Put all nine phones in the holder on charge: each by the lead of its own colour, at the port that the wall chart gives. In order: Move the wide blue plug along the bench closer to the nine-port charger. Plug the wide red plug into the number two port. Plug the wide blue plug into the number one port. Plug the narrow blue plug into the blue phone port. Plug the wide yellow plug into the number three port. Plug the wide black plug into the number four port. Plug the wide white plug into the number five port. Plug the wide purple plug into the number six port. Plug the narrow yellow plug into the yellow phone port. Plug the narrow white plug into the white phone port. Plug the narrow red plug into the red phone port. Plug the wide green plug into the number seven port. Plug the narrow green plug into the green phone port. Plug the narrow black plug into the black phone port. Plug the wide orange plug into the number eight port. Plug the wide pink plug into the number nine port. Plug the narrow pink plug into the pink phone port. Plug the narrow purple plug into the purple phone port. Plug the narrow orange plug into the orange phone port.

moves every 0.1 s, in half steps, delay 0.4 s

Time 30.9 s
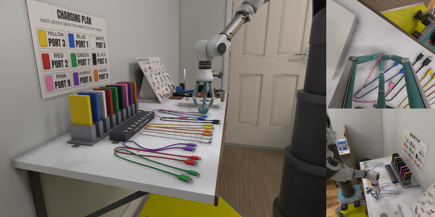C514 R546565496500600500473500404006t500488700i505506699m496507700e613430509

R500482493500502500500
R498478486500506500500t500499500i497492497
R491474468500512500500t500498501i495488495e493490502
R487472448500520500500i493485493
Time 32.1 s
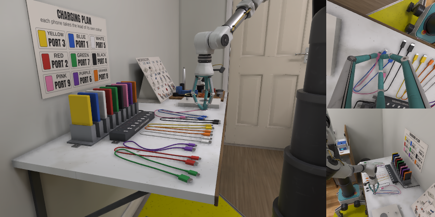C514 R545558482500600500455500411005t500485702i505503698m496504700e612429509

R530512467t500512496i494494497
Rt500511498i492491494
R506502495500502500500
Rt500498504i495493496
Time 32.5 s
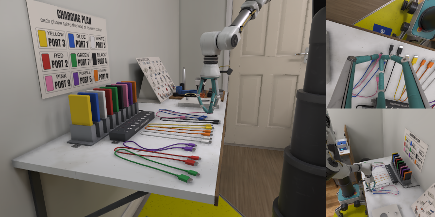C514 R551560473500600501446501416004t500489698i506505700m496506700e614431509

Rt500498504i492489495
Rt500500504i489487494
Rt500507499i486488493
Rt500515494i483490493
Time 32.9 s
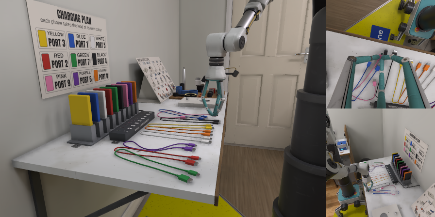C514 R553561470500600500444500417005t500489698i506506699m497507700e614431509

Rt500508495i491500498
Rt500505496i498505501
Rt500502498i500506501
Ri501506502
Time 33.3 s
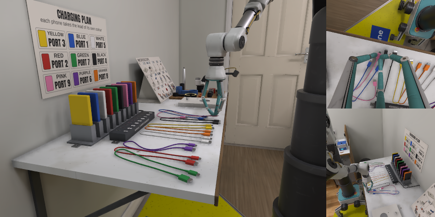C514 R553561470500600500444500417002t500487702i502494696m497502699e614431509

R500506500
R502516501500498500500
R503524502500494500500t500501500
R505530504
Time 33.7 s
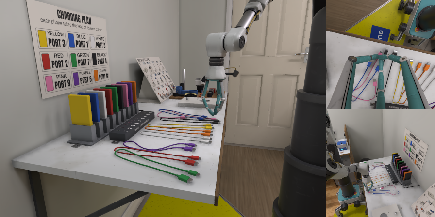C514 R553561470500600500444500417001t500488700i503497697m497503699e614431509

R505526504500494500500
hold
hold
hold
